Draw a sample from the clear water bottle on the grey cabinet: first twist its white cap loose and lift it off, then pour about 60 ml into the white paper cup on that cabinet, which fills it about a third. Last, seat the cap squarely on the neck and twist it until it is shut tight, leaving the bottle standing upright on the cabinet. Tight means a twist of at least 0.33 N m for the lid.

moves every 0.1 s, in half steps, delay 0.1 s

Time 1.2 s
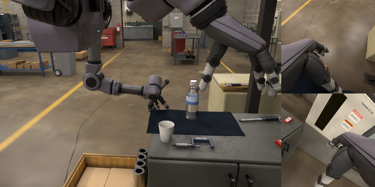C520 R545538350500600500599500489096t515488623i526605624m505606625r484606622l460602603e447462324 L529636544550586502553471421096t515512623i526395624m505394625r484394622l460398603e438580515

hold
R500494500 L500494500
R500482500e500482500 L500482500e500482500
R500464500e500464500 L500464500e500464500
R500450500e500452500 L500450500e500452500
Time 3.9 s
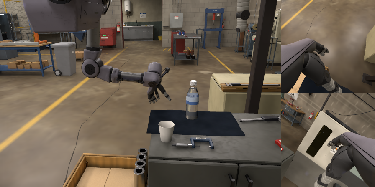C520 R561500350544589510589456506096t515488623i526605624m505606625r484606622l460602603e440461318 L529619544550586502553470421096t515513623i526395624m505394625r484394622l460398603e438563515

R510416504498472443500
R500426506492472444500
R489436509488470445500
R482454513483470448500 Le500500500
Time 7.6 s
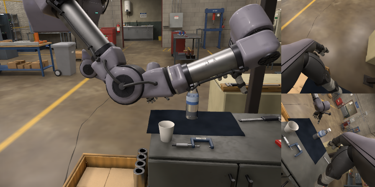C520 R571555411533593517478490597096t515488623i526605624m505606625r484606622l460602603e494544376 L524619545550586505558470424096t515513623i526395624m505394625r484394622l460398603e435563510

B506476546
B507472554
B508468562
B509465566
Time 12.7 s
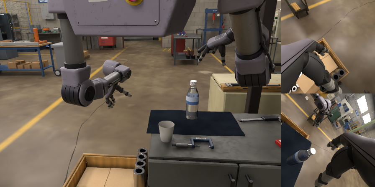C520 R580557500498594534406487532095t515492624i525601626m505602625r489540567l473538559e585548412 L473610527560577521577452457096t515513623i526395624m505394625r484394622l460398603e445564427

R486506496497516505500t500502500i500503499m500498500l500500501 L574478535513556486500
R487506499496516505500i500501499m500500499l500500501 L577482534514556484500
R486508498496516505500t500510501i500498500m500496500r500500499l500500499 L579486530515554483500
R488506497497514505500t499500500i500500499m500498500r500500501l500500499 L579488524515552483500
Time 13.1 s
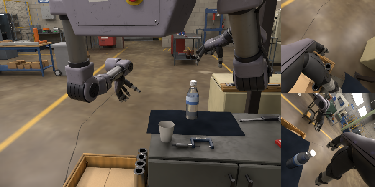C520 R577558500498595531411484542090t515495625i525600626m505601625r489540566l473538560e583550410 L490605534572569501548451427096t515513623i526395624m505394625r484394622l460398603e448563436

R486506496497514505500t500500499i500498499m500497500r500500501 L581492516516552481500
R486506496496516505500t500503500i500497500m500497500r500500499 L583494512516552479500
R486506498496516505500t501516501i499492502m500492500r500500497l500500498 L580500504515550478500
R488506497496516505500t500501500i500498500m500499500r500499500l500500501 L583504497514550475500
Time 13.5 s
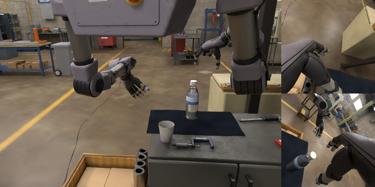C520 R575559499498596529417483552081t515500625i525597625m505596625r489540565l473538559e580552407 L507603536578560480511456411096t515513623i526395624m505394625r484394622l460398603e451561445

R486506498497514505500t500502500i500496500m500498500r500500501l500501500 L583506488513546473500
R486506496497514505500t499492499i500504499m500501500r500500502l500500501 L582506481512542470500
R488506497497514505500t500496499i500501500 L580504471510538465500
R490506498496514503500t500496499 L575500467509536462500
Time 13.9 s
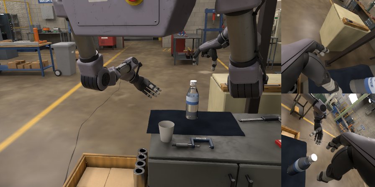C520 R572561498498596527423481561077t515502625i525595626m505593625r489540566l473538559e577554405 L524604533579547460474466410096t515513623i526395624m505394625r484394622l460398603e456558453

R487506499496514503500i500501500 L574496460510532460500
R488504497498512504500t500507501i500497500m500495500r500500499 L569490455510528460500
R490504498498510504500t500502500i500499500m500499500r500501500 L563486454509522458500
R494502499498508504500i500501500r500501500 L554482461507516461500
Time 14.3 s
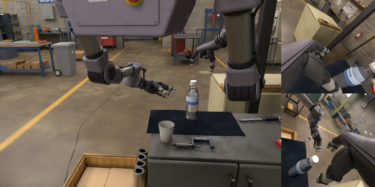C520 R570562497498597525430481569074t515503625i525594626m505591625r489540566l473538559e575556403 L539602524579528445447484417096t515513623i526395624m505394625r484394622l460398603e462554460

R494502499t500505500i500498500m500498500r500500499 L541482468505512469500
R497504496497504501500t500499500i500499500m500501500r500499500 L526488477504508478500
Rt500501500i500501500m500499500 L512494488501504487500
R498500499500502500500t500497500i500499500m500501500
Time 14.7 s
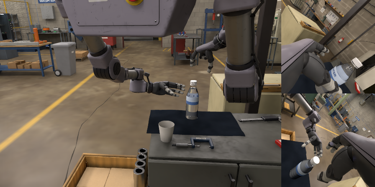C520 R569562497498597524433481572073t515504625i525593626m505591625r489540566l473538559e574556403 L546598518579514440439500420096t515513623i526395624m505394625r484394622l460398603e465552464

hold
Rm500501500
Rt500498500i500501500
R499502502499502502500t500499500i500501500m500499500 L504502495
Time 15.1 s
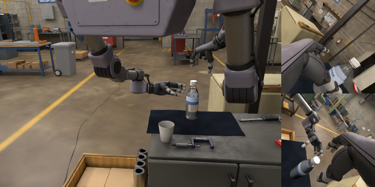C520 R568562497498597524433481572075t515502625i525592626m505592625r489540566l473538559e574557402 L547598518579514440439500421096t515513623i526395624m505394625r484394622l460398603e465552464

R498504504497504501500t500505500i500498500m500497500r500500499 L514508489
R497506505496506500500t500500499i500500499m500499500r500501500 L527514480
R497504507496506500500t500501500i500500499m500498500 L540520470t500499500
R494506508496510500500t500510500i500495500m500494499r500500499l500500499 L547520465m500501500r500501500
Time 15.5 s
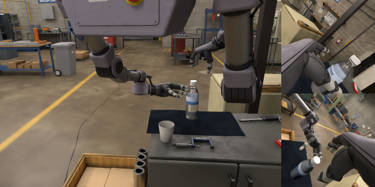C520 R568563498498598522436482575073t515503624i525592625m505590625r489540566l473538559e572557403 L552600514579514440439500421096t515513623i526395624m505394625r484394622l460398603e468551463

R493510510493514501500t500501500i500498500m500499500r500500501l500500501 L550520464t500498501
R492514512491516500500i500498500m500499500l500500501 L547514467i500502501m500502500r500502500l500501501
R491514514490516502500t500498499i500499500r500500501 L547510467t500497501i500501500m500501500r500501500l500501500
R491514514488518501500t500501500m500499500 L539508468t500497501i500503501m500503500r500503500l500502501
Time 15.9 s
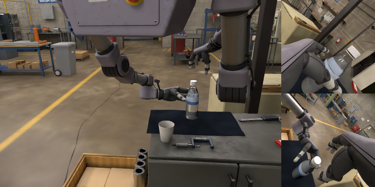C520 R566566500500599516444486582068t515505624i524589625m505587625r489540566l473538560e568557406 L561603507579514440439500421096t515510624i526396625m505395625r484396622l461399604e475550461

R491514514488518501500t500508500i500496500m500496500r500500498l500500499 L535506472t500495501i500503501m500501500r500505500l501504502
R491514515491518500500t500502500i500498500m500498500r500499500l500500499 L524502482t500484503i499509502m500505500r501506500l501505503
R491514515491518500500t500505500i500497500m500498500r500499500 L518500489t500497500i500504500m500503500r500502500l500499500
R491514514491518500500t501510499i500494500m500495499r500500498l500500498 L508500493t500499499i500502499m500505500r500503500l500501500
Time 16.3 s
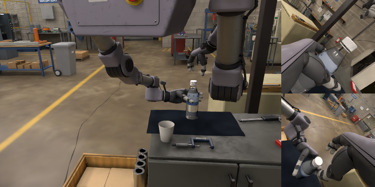C520 R565569503500600508456493589060t515510624i524586625m505585625r489540566l473538559e563557409 L567604502579514440439500421082t515499626i525404627m505400625r485401622l461402606e478550459

R491514514490516502500t500501500i500498500m500499500r500501500l500500501 Lt500503498i500501499m500505500r500505500l501503501
R492512512491514500500i500499500l500500501 Lt500499499i500504500m500505500l501505502
R494508508494510499500t499496500i500499500m500500501 Lt500496500i500505500m500505500r500505500l501504502
R495504506496508500500t500498500i500499500r500500501 Lt500494500i500505500m500505500r500505500
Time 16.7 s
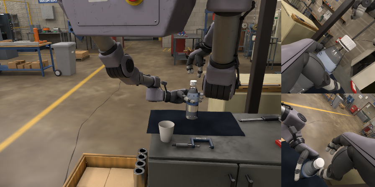C520 R563571505500600502465498594056t515512624i524583625m505583625r489540566l473538559e560556412 L567604502579514440439500421079t515500624i525406626m505405625r485406622l463410609e478550459

R497504505496506500500m500499500 Lt500494500i500504500m500505500r500505500
R498504504497504501500 Lt500495500i500505500m500505500r500505500
Lt500495500i500505500m500505500r500505500
Lt500495500i500504500m500505500r500505500
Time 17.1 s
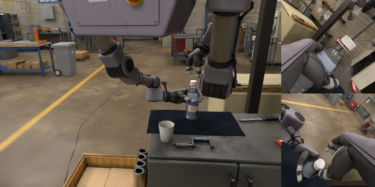C520 R563572506500600500468500595055t515512624i524582625m505582625r489540566l473538559e559556412 L568604502579514440439500421066t515494624i524413626m505412625r486413622l463410609e478550459

Lt500495500i500505500m500505500r500505500
Lt500495500i500505500m500505500r500505500
Lt500495500i500505500m500505500r500505500
Li500505500m500505500r500505500
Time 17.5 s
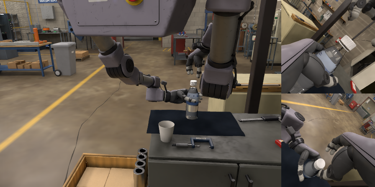C520 R563572506500600500468500595055t515511624i524582625m505582625r489540566l473538559e559556412 L567604502579514440439500421054t515488624i524418626m505418625r486419622l463410609e478550459

Lt500496500i500505500m500505500r500505500
Lt499496500i500505500m500505500r500505500
Li500505500m500505500r500505500
Lt500497500i500505500m500505500r500501500
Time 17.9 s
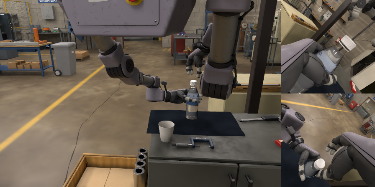C520 R563572506500600500468500595055t515511624i524582625m505582625r489540566l473538559e559556412 L568604502579514440439500421044t515483624i523424626m505424625r487425622l463410609e478550459

Lt500497500i499505500m500505500r500499500
Lt500501500i500501500m500505500
R500508500500502500500 Lm500505500
R500518500t500501500 Lm500505500
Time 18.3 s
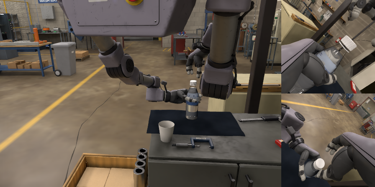C520 R563573506500600500468500595055t515511624i524582625m505582625r489540566l473538559e559556412 L568604502579514440439500421041t515484624i523426626m505430625r487424622l463410609e478550459

R498530499500504500500t500506500i500497500m500497500r500500499 Lt501494499i500504499m500501499r500501500l500502501
R500536500500506500500t500502500i500498500m500498500r500499500 Lt502478495i499512497m500504498r500503499l500503501
R500538500500506500500t500503500i500498500 Lt503464490i498519495m500508497r500505499l500504501
R500534500500504500500t501511499i500494500m500494499r500500498l500500498 Lt503463487i498520494m500511496r500505499l500502501
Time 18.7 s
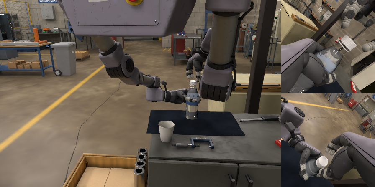C520 R563580506500600500471500596050t515515624i523580625m505580625r489540566l473538559e557557410 L568604502579514440439500421031t515477623i523430624m505432625r487425621l463411609e478550459

R500522500t500501500i500499500m500498500r500501500l500500501 Lt503467489i498521495m500512496r500505499l500503501
R500514500501502498500t500504500i500497500m500497500l500500501 Lr500506499l500503501
R500506500t499496500i500501500m500501500r500500501l500500501 Li498520495l500504501
R498502499500502500500t500497500 Li498521494l500503501
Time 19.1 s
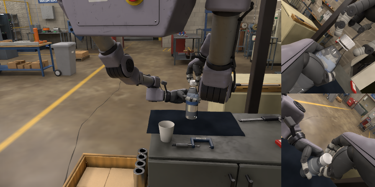C520 R563583506501600500473500596042t515519624i523577625m505577625r489540566l473538560e556558409 L568604502579514440439500421029t516475622i523430624m505433625r487426621l463412609e478550459

Rm500501500
Rt500502500i500498500m500498500
Rt500505500i500495500m500496500
Rm500496500
